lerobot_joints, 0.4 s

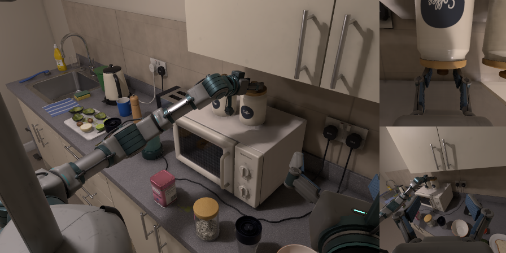R joints 40 72 50 135 -79 90 42, 264 -358 1501, 93 37 -7, 35 -92 -20, 96. L joints 85 5 -51 53 21 -52 35, 818 37 1328, 95 -14 -29, 15 99 1, 48. Torso joints 457. Base. Camera -102 -400 1786, 66 54 -53, 60 -80 -6
{"right_j1.pos": 40.2, "right_j2.pos": 71.6, "right_j3.pos": 50.2, "right_j4.pos": 134.9, "right_j5.pos": -78.8, "right_j6.pos": 89.6, "right_j7.pos": 42.1, "right_grip.pos": 100, "left_j1.pos": 84.6, "left_j2.pos": 4.9, "left_j3.pos": -51.2, "left_j4.pos": 53.4, "left_j5.pos": 21.5, "left_j6.pos": -51.9, "left_j7.pos": 35.2, "left_grip.pos": 50, "t1.pos": 457.2, "forward.pos": 0.0, "left.pos": 0.0, "turn_left.pos": 0.0}

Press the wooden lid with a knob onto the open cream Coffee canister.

{"right_j1.pos": 40.3, "right_j2.pos": 71.8, "right_j3.pos": 50.1, "right_j4.pos": 134.8, "right_j5.pos": -78.7, "right_j6.pos": 89.4, "right_j7.pos": 42.2, "right_grip.pos": 100, "left_j1.pos": 80.5, "left_j2.pos": 11.5, "left_j3.pos": -50.7, "left_j4.pos": 72.3, "left_j5.pos": 20.2, "left_j6.pos": -62.6, "left_j7.pos": 39.4, "left_grip.pos": 57, "t1.pos": 456.2, "forward.pos": 0.0, "left.pos": -0.1, "turn_left.pos": 0.0}
